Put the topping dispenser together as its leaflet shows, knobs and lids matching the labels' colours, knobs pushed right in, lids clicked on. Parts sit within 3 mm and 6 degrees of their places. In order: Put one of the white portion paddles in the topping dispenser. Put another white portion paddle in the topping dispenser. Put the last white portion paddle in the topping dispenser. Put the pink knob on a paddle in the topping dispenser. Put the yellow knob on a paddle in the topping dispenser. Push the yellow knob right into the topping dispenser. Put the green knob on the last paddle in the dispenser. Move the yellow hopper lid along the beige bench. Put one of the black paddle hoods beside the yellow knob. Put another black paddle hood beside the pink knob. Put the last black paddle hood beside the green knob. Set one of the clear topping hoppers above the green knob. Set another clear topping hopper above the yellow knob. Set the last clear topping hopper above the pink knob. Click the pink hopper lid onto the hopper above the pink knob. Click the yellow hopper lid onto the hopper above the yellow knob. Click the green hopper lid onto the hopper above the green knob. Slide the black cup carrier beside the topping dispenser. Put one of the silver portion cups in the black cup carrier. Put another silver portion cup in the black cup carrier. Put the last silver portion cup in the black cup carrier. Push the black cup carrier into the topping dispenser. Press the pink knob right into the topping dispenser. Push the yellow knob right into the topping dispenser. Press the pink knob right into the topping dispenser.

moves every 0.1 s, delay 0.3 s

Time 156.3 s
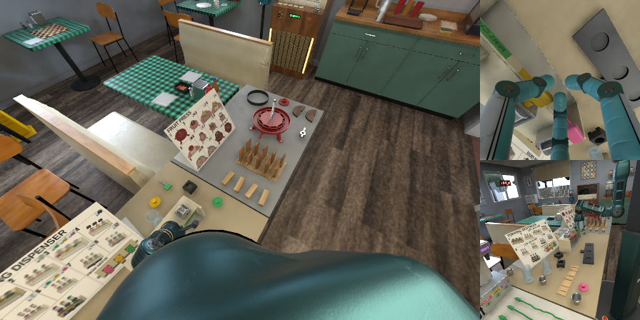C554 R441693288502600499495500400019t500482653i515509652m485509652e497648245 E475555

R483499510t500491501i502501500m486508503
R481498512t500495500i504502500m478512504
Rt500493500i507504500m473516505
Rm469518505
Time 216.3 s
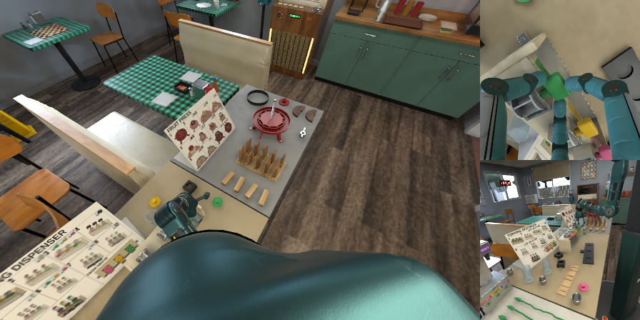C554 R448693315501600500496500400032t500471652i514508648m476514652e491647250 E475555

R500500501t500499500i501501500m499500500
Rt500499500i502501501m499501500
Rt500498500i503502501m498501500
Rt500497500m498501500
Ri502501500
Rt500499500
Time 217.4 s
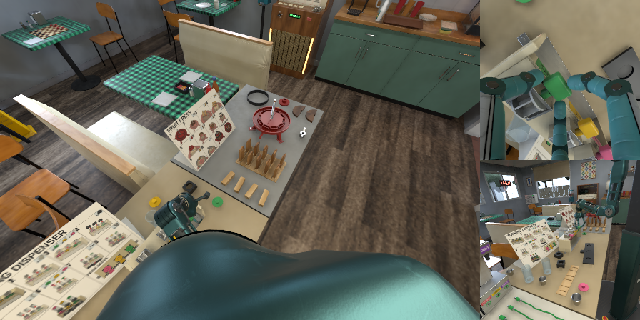C554 R448693315501600500496500400040t500468652i517510649m472516652e491647250 E475555

hold
Ri504502501m499500500
hold
R501498499
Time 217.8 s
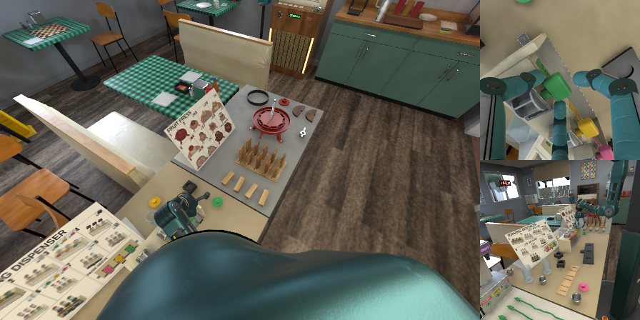C554 R448693315501600500496500400046t500468652i526515652m472516652e491647250 E475555

R502493499i501501500
R501487500500499500500
R498481502m501500500
R493477504500498500500
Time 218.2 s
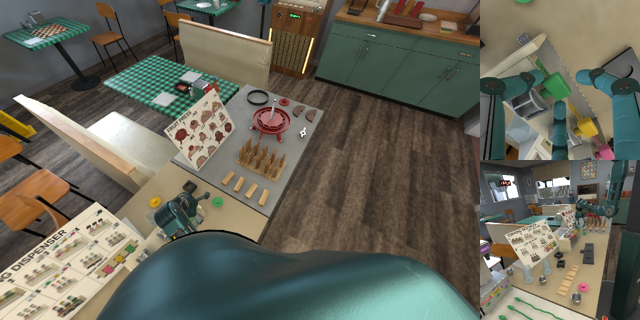C554 R449692315501600500496500400048t500467652i528516652m472516652e491647250 E475555

R485475507500496500500t500501500m501499500
R475477512500495500500t500504499i495497499m506497498
R467481517500495500500t500502500i498499500m502499500
R460486522500495500500t500503499i496498499m504498499
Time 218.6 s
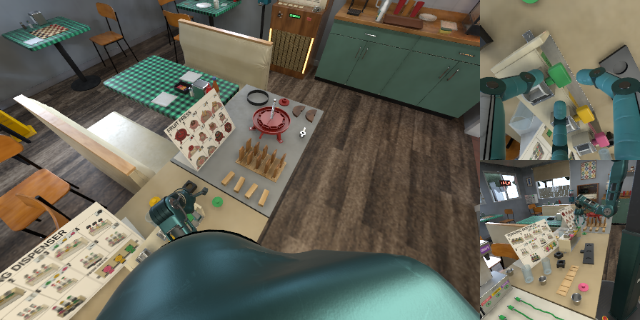C554 R447683316501600500499500400049t500467652i528516652m472516652e489647252 E475555

R455489525500495501500t500499501i501500501m499501501
R452491525500495501500t500501500i499499500m501499500
R451493525500494501500t500504499i495497498m505497498
R452496525500494501500t500501500i499500500m500500501
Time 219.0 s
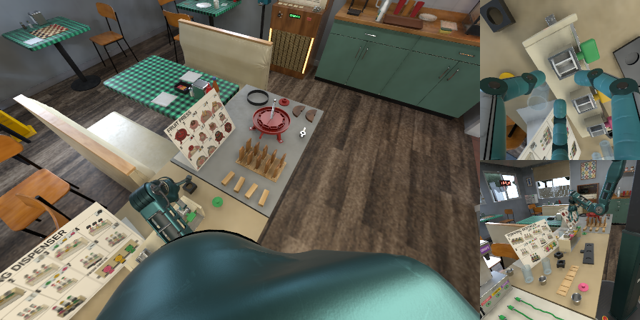C554 R432676324501600500506500400042t500470652i525515652m475514652e478644262 E475555

R453498525500494501500t500504499i495497499m505497499
R453498523501495501500t500499501i502501502m497502502
R455496522501495501500m498501501
R460495521501495501500
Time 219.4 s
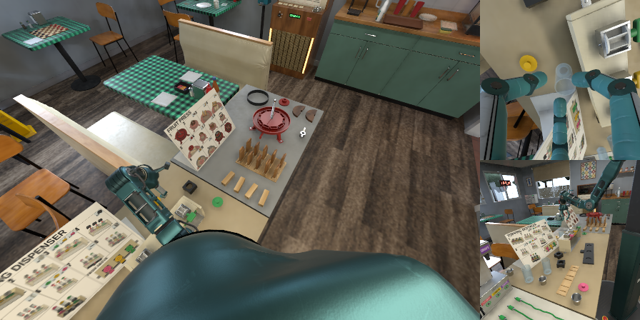C554 R411674334501600499515499401037t500472652i523513651m477513652e462636274 E475555

R466496518501496501500
R477498512501497501500
R487499506
R495500502
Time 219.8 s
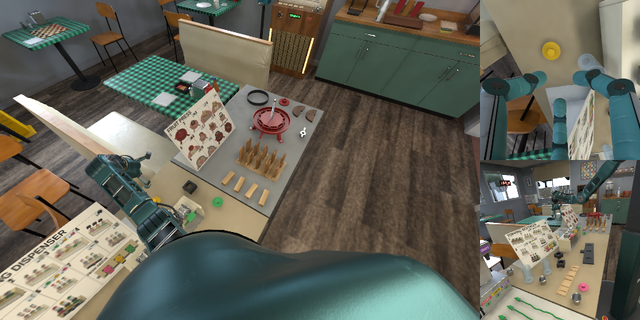C554 R393672344500600499522499403040t500472652i524514653m476514653e448623284 E475555

hold
R501500500500500500500
hold
R500501500
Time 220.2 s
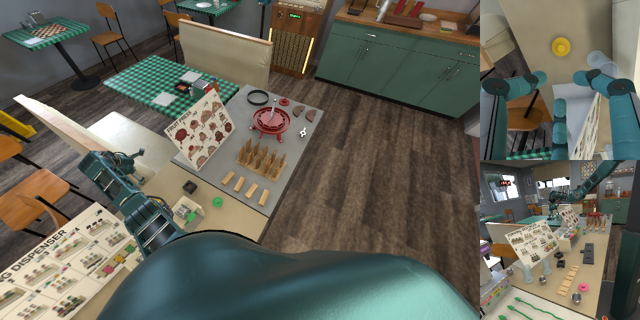C554 R387671346500600500524500403040t500472652i524514653m475514653e443616288 E475555

R500505500e500504500
R500511500e500510500
R501516500e500517500
R500521500e500520500
R500526500e500521500
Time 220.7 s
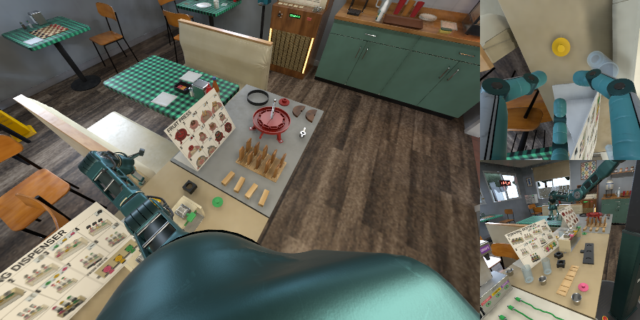C554 R387672346500600500524500403040t500472652i524514653m475514653e443616288 E475555

R500525500e500521500
R500521500e500521500
R500520500e500521500
R500520500e500521500
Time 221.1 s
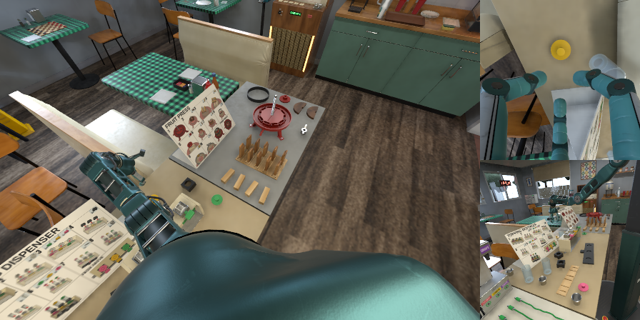C554 R387673346500600500524500403040t500472652i524514653m475514653e443616288 E475555

R500521500e500521500
R500521500e500521500
R500521500e500520500
R500520500e500520500
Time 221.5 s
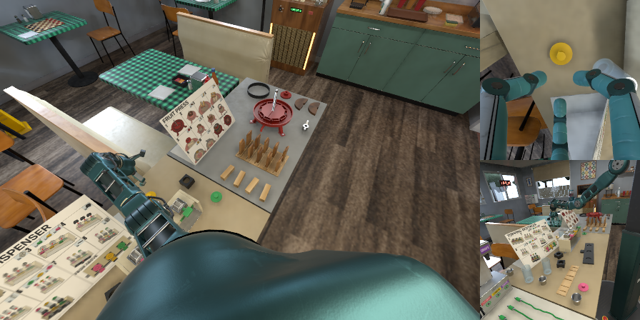C554 R387673346500600500524500403040t500472652i524514653m475514653e443617288 E475555

R500519500e500520500
R500520500e500520500
R500519500e500520500
R500520500e500520500
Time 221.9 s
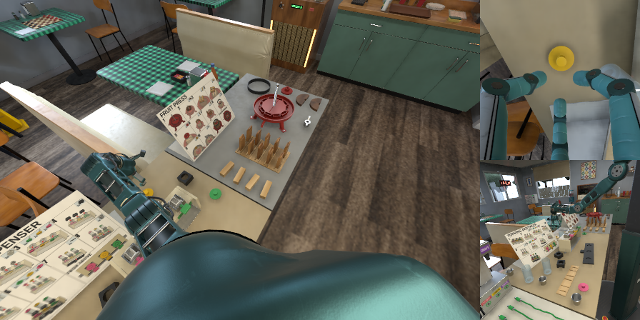C554 R387674346500600500524500403040t500472652i524514653m475514653e443616288 E475555

R500519500e500520500
R500519500e500520500
R500515500e500520500
R500510500e500516500
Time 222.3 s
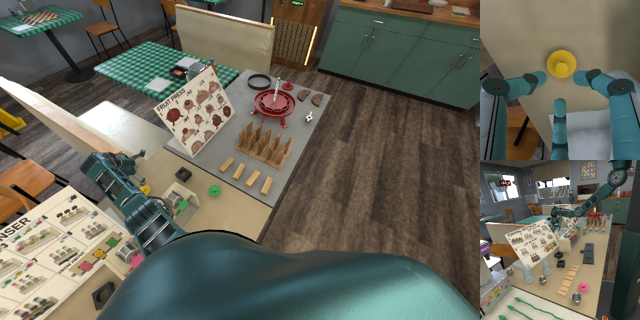C554 R387674346500600500524500403040t500472652i524514653m475514653e443616288 E475555

hold
hold
hold
hold
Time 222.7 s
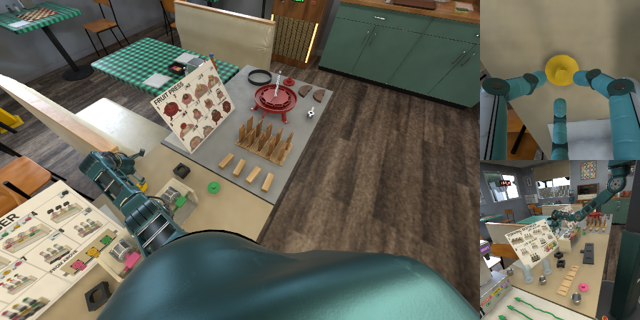C554 R387672346500600500524500403040t500472652i524514653m475514653e443616288 E475555

hold
R501504500
R502508500i499499500m502499500
R502510500t500501500m501500500
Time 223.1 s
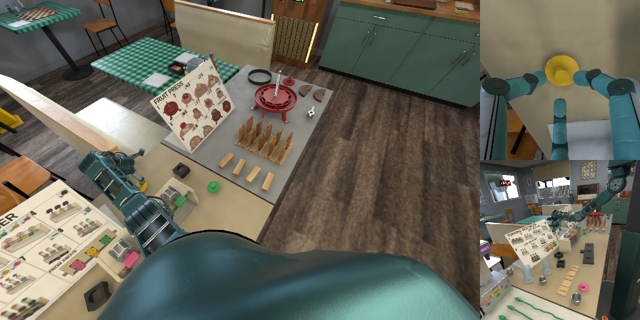C554 R387672346500600500524500403040t500472652i524514653m475514653e443616288 E475555

R502511500t500500501
R501511500t500501500
R500510500m501499500
R500507500t500502500
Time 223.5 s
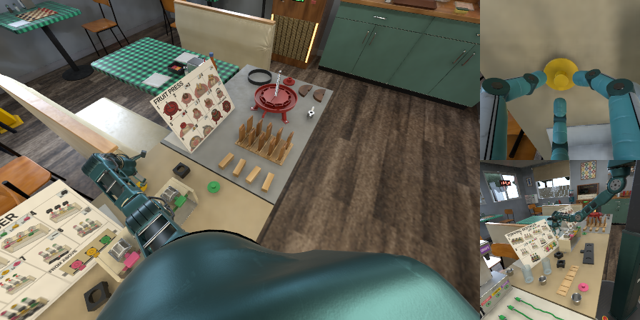C554 R388675346500600500524500403038t500472652i524514653m476514653e443617287 E475555

R500506500t500501500
hold
hold
hold
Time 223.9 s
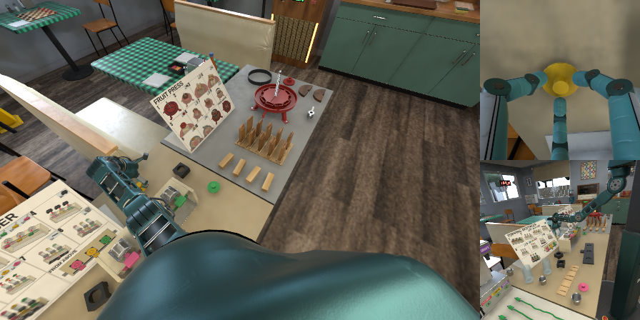C554 R388679346500600500524500403037t500473653i523513653m477513653e443617287 E475555

Rt500506500i495497500m505497500
Rt500512500i490494500m510494500
Rt500503499i497498499m504498499
Rt500506497i491495496m509495496
Rt500503500i497498500m503498500
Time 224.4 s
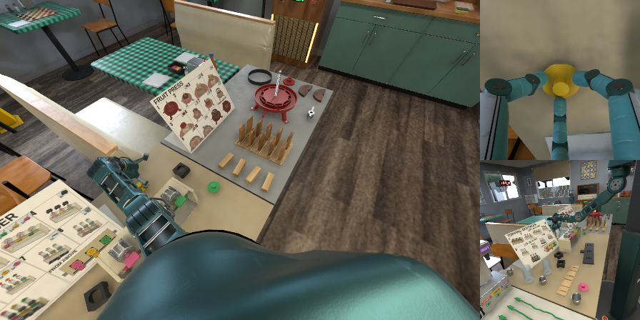C554 R388679346500600500524500403035t500474653i523513653m478513653e443617287 E475555

Rt500502500i497499499m503498499
Rt500505498i493496497m507496497
Rt500509495i487493492m513493492
Ri487493493m513493492
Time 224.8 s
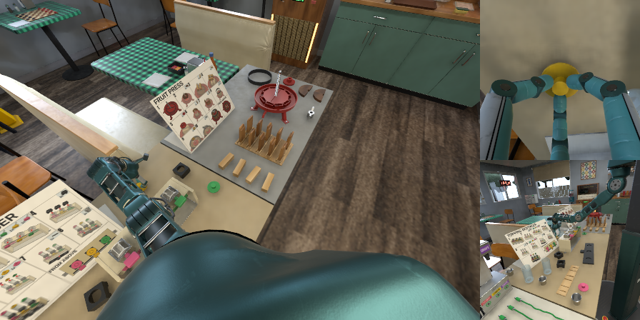C554 R388679346500600500524500403019t500482652i516509652m485509652e443617287 E475555

Rm512493493
hold
hold
R500497499
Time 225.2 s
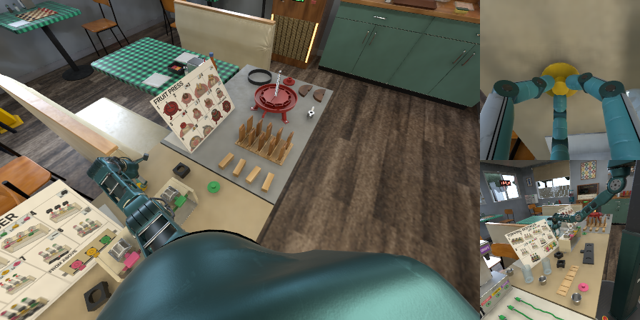C554 R388679346500600500524500403017t500483651i515509651m486508651e443617287 E475555

R500493499
R503487499
R507481501500501500500
R516474506500502500500
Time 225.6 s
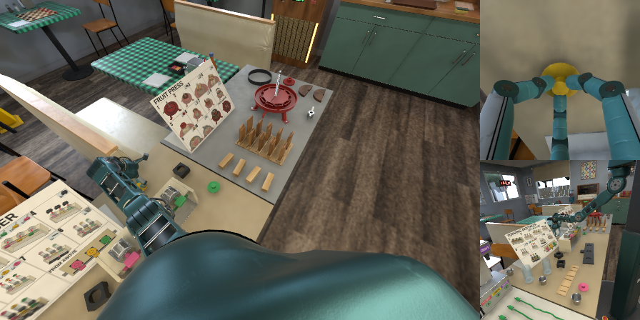C554 R388679346500600500524500403017t500483651i515509651m486508651e443617287 E475555

R524469511500504500500
R533467514499505500500
R540468516499506500500
R544471516500507499500
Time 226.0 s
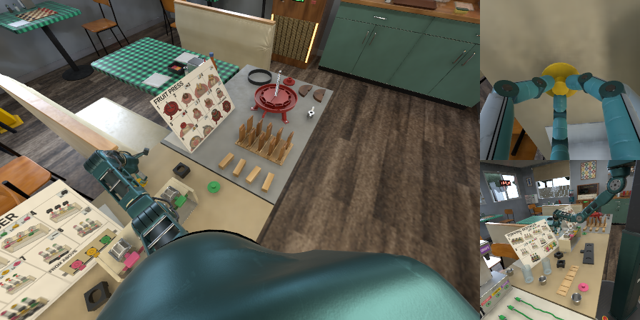C554 R393669348500600500522501402017t500483651i515509651m486508651e446619287 E475555

R546475513500508499500
R549483506499508499500
R552488501499509500500
R554490498500510500500
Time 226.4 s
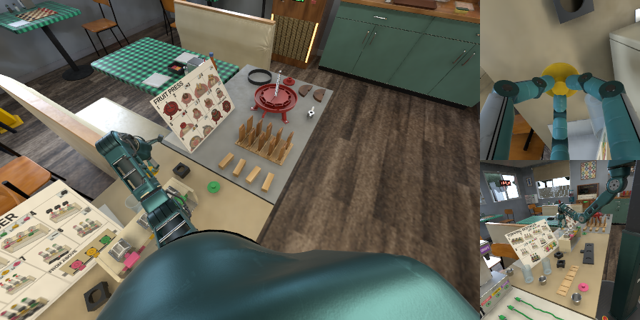C554 R410656354499600501512501401017t500483651i515509651m486508651e452622290 E475555

R553490496500510499500
R553494493499510499500
R554499489499509499500
R555504484499509499500
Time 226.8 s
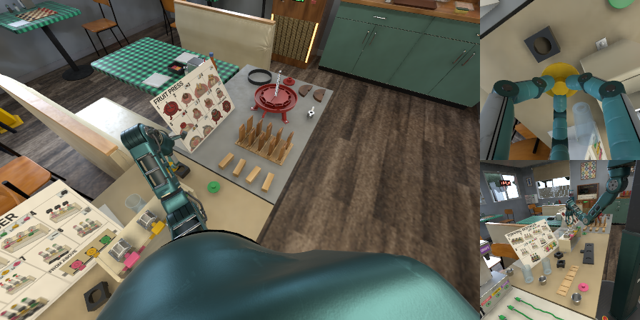C554 R435650354499600501497501400017t500483651i515509651m486508651e465629290 E475555

R554507479500509499500
R549511475500508499500
R544514472499508499500
R537517468499507499500
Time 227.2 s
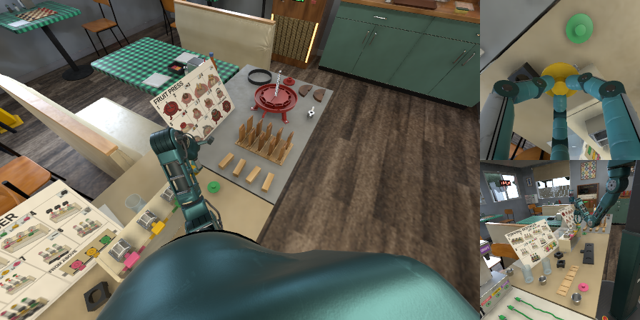C554 R459651347499600500483500401017t500483651i515509651m486508651e477636285 E475555

R529519464500506499500
R521522461500505500500
R513524459499504500500
R506524461499503499500
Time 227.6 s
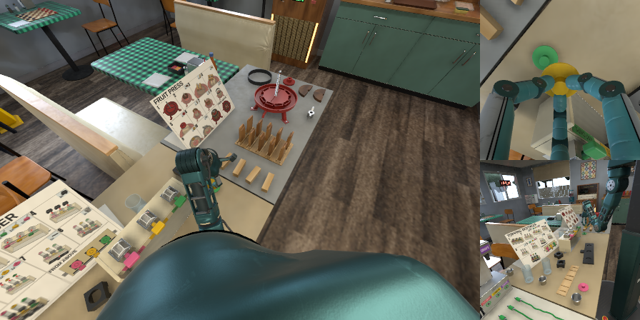C554 R474657336500600500474500403017t500483651i515509651m486508651e484642275 E475555

R500523464500503499500
R496522468
R494521472
R493518478499500500500
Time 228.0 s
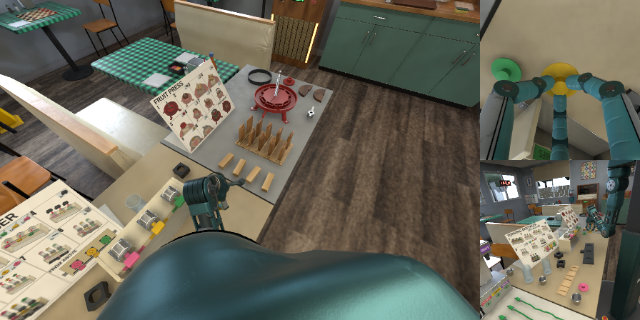C554 R478666319500600500469500405017t500483651i515509651m486508651e491647255 E475555

R494514484t500509496m512494494
R496511491
R497509496
R498505499
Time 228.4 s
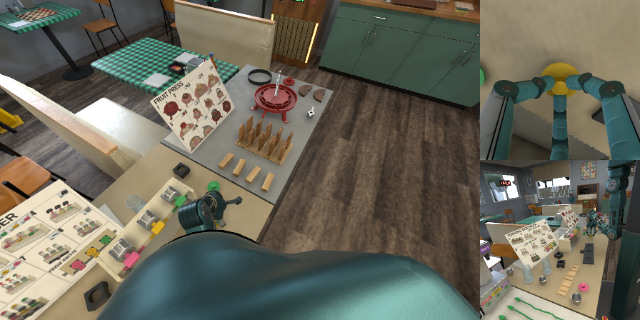C554 R476675308500600500468500405017t500483651i515509651m486508651e497647240 E475555

R499503499
R499502500m512495494
hold
hold
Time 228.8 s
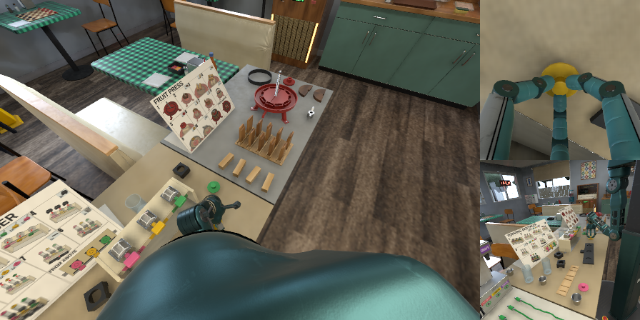C554 R475678306500600500467500405017t500483651i515509651m486508651e499647237 E475555

hold
Ri488494494m512495494
R500501501i488494494m512495494
Ri488494494m512495494
R499502500i488494494m512495494
R499502500i488494494m512495494
R500502500i488494494m512495494
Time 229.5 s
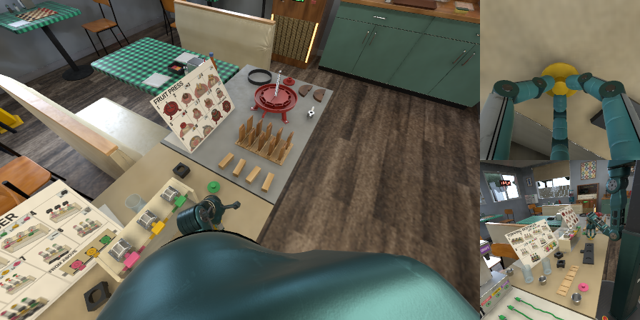C554 R475679306500600500468500405017t500483651i515509651m486508651e499647238 E475555

Ri488494494m512495494
R500501500i488494494m512495494
Ri488494494m512495494
Ri488494494m512495494
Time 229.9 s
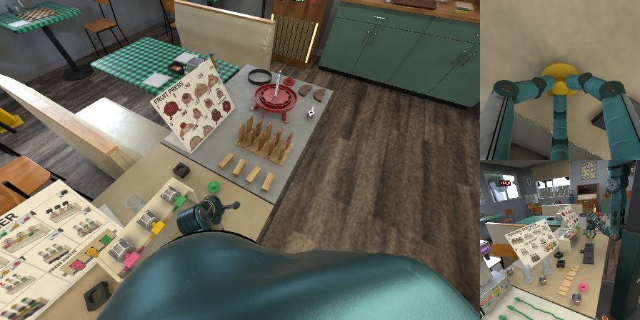C554 R474679306500600500468500405017t500483651i515509651m486508651e499647237 E475555

Ri488494494m512495494
Ri488494494m512495494
Rt500507497i491495496m509496496
Rt500502499i497498499m503499499
Rt500499500i501500500m499500500
Rt500499500i501501500m499501500
Rt500498500i502501500m499501500
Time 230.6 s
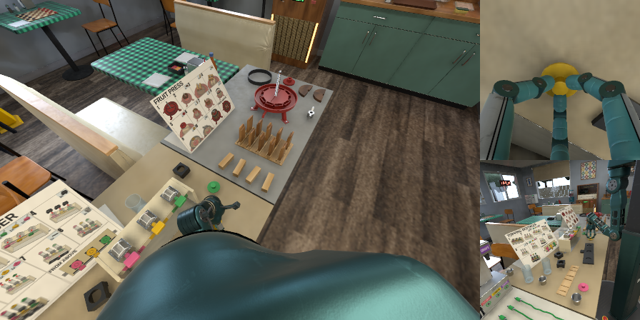C554 R474680306500600500468500405017t500483651i515509651m486508651e500647237 E475555

Rt500498500m498501500
Rt500496500i503502500m497502500
Rt500497500i502501500m497502500
Rt500497500i503501500m496502500
hold
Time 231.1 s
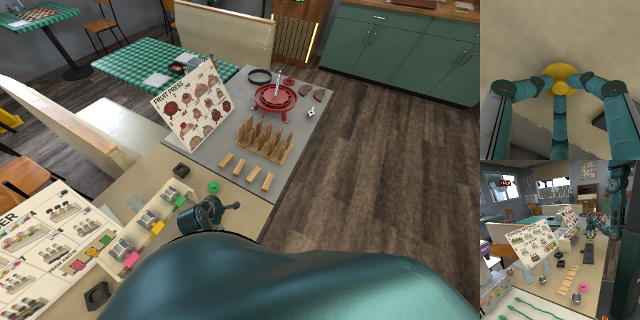C554 R474680306500600500468500405023t500480652i517510652m484509652e500647237 E475555

Rt500498501
Ri501501501
Rm499501501
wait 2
R500497500
R500493501t500498500i502501500m498501500
R501487504
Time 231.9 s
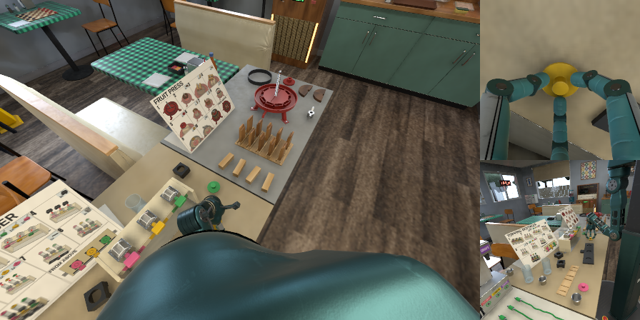C554 R474680306500600500468500405032t500476653i521512653m479512653e500647237 E475555

R502482508500501500500t500498500
R505477518500502500500t500496500i504502500m496502500
R509475527500504500500t500498500i502501500m498501500
R509476537501505500500t500493500i506504500m494503500
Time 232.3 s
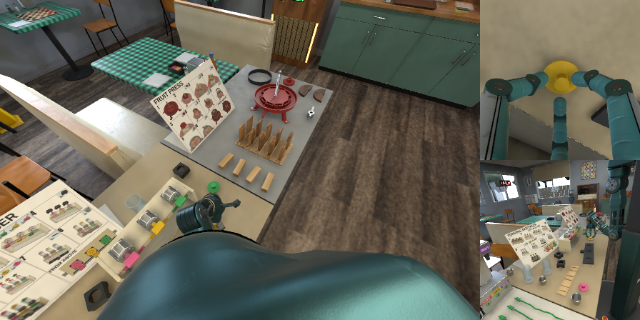C554 R475674308500600500467500406036t500474653i523513653m477513653e497647241 E475555

R505479544502505500500t500498500i502501500m499501500
R497483549502506500500t500493500i506503500m494503500
R488488550503506501500t500499500i502501500m498501500
R480491549504507501500t500493500i506503500m494504500
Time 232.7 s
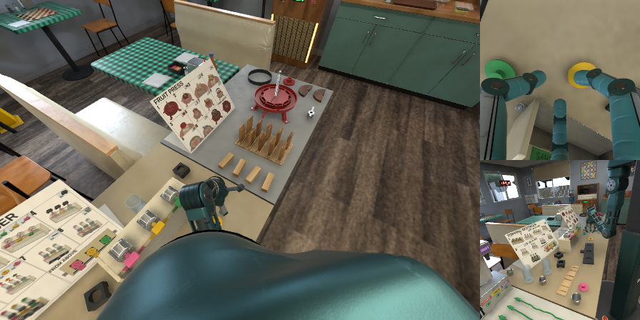C554 R478665320499600501462501408045t500469653i526515653m473515653e492647252 E475555

R475494546504508501500t500499500i502501500m498501500
R469497544502510501500t500493500i506503500m494503500
R464500541501512501500t500499500i502501500m499501500
R460503538500513500500t500493500i506503500m494503500
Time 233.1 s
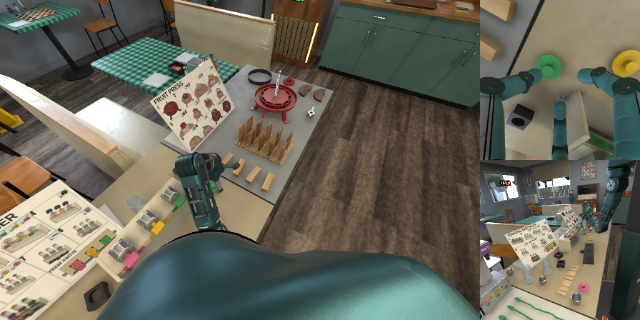C554 R472660341498600505453503412055t500464653i531518653m469518653e485643272 E475555

R457505534500514500500t500499500i501501500m499501500
R458506528500515501500t500493500i506503500m494503500
R460507521499515501500t500499500i502501500m498501500
R464510513498516500500t500494500i506503500m494503500
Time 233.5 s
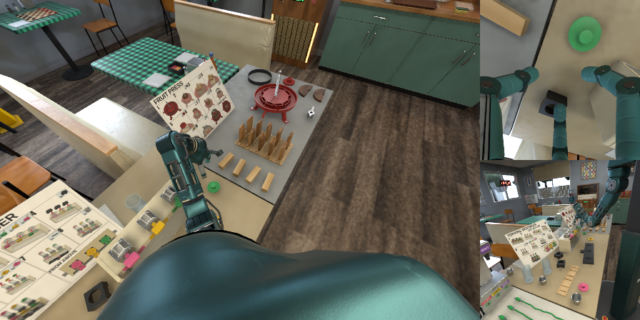C554 R456661359499600505438503422064t500459653i535520653m465520653e474634288 E475555

R467513506498516500500t500499500i502501500m498501500
R472513503498515500500t500495500i504502500m496502500
R477511502498512500500t500497500
R485507501499509500500
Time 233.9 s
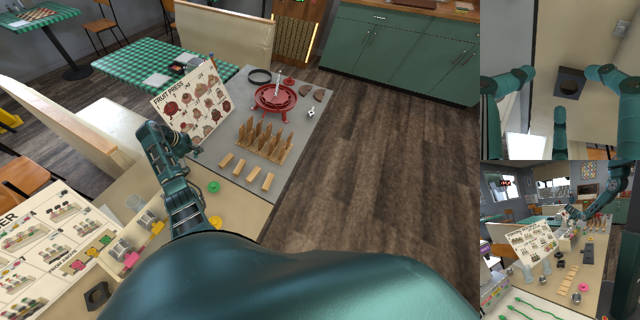C554 R439665367500600502421501439073t500455653i539522653m461522653e462621299 E475555

R491504500500506500500
hold
R499500500
hold
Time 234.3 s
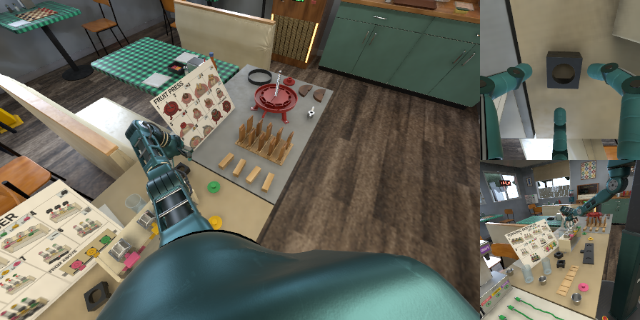C554 R431669367500600500412501453079t500452653i541524653m459524653e453609305 E475555

hold
R500503500
R500508499
R500512498
R500515497
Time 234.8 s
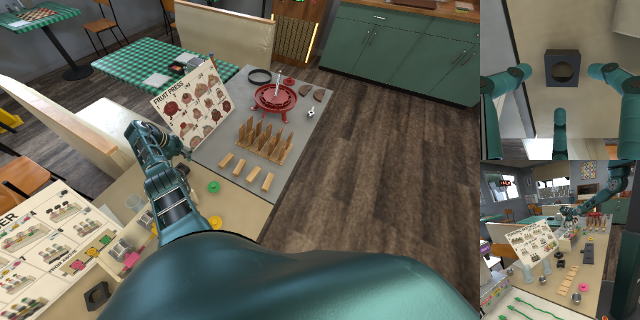C554 R430669367500600500411500454080t500452653i542524653m459524653e452607306 E475555

R500515498
R500514499
R499510500
R499507500
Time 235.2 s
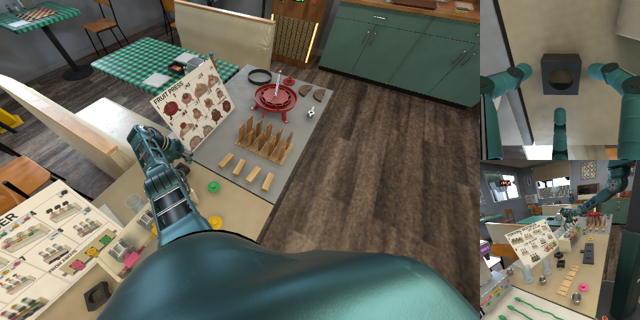C554 R430675367500600500411500453080t500452653i542524653m459524653e452607305 E475555

hold
R500501500
hold
hold
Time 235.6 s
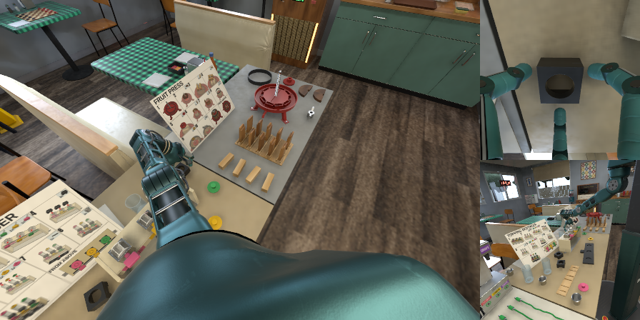C554 R430679366500600500411500454080t500452653i542524653m459524653e451605306 E475555

Rt500506500i495497500m505497500
Rt500511500i490494500m510494500
Rt500512500i490494500m510494500
Rt500504499i495497499m505497499
Rt500508498i490494497m510494497
Rt500511497i485491495m513492495
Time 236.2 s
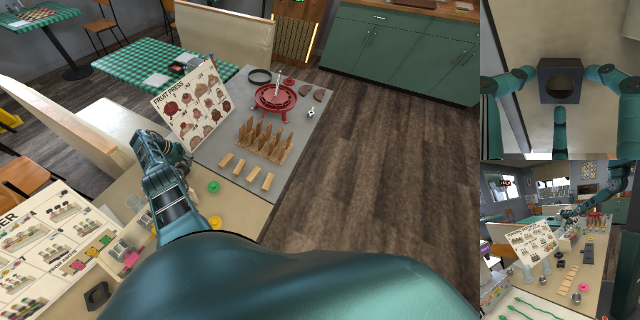C554 R430679367500600500411500454063t500461653i535520653m466520653e451605306 E475555

Rt500512497
Rt500513497i485491496
hold
Ri485491495
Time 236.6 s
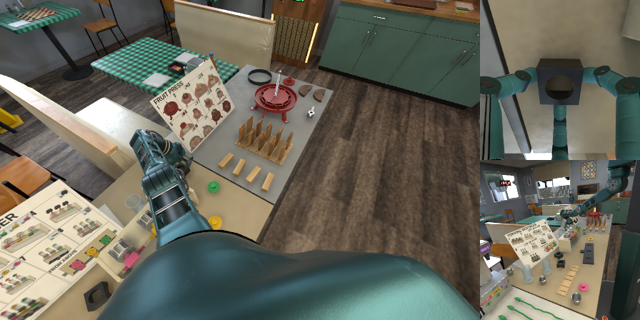C554 R430679367500600500411500454054t500462652i533519652m474515650e451605306 E475555

Ri485491495
R500498500
R500494500e500495500
R500488500e500487501
R500482500e500480501
R501478499e501479500
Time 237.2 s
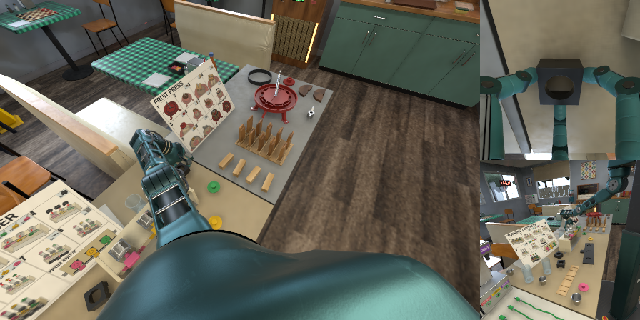C554 R430679367500600500411500454054t500462652i533519652m474515650e451605306 E475555

R501473499i485490495e501480499
R500471500i486490495e502481499
R500474500i486490495m507495498e501480500
R500478500i486490495e500478501
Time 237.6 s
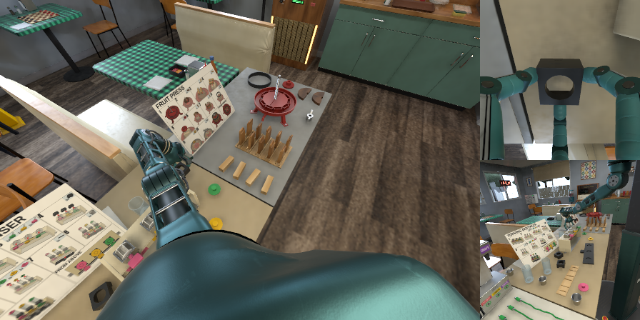C554 R430678367500600500411500454054t500462652i533519652m474515650e451605306 E475555

R500479500i486490495e500477501
R500479500i486490495m507495498e500478501
R500478500i486489495m507495498e500478501
R500479500i486489495m507495498e500478501
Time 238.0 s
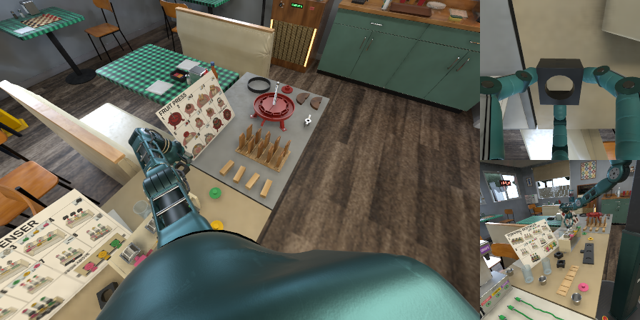C554 R430677367500600500411500454054t500462652i533519652m474515651e452606306 E475555

R500478500i486489496e500479500
R500479500i486489495m507495497e500479500
R500479500i486489495m507495497e500479501
R500479500i486489495m507495497e500479501
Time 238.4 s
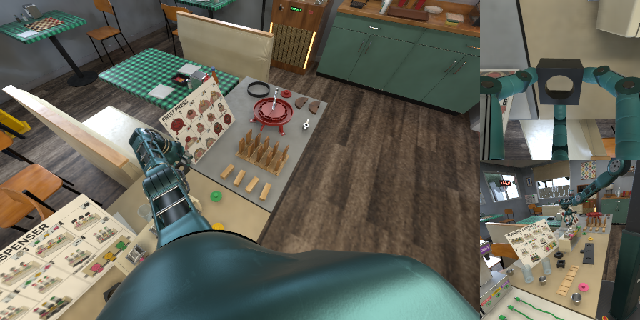C554 R430677367500600500411500454054t500462652i533519652m474515651e452606306 E475555

R500479500i486489495m507495498e500479500
R500481500i486489495m507495498e500478501
R500485499i486488495m507495498e499476502
R500490500i487488495m507495497e499481502
